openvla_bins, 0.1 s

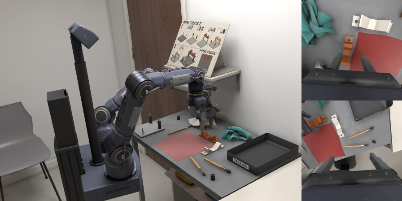R 226 88 1600, 10 93 35, 28 31 -91, 110. L 315 160 1867, 11 93 35, -81 29 -52, 59. Base. Camera 913, -11 -93 -35

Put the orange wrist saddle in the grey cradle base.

128 128 128 128 128 128 255 134 131 127 128 131 130 139 128 128 128
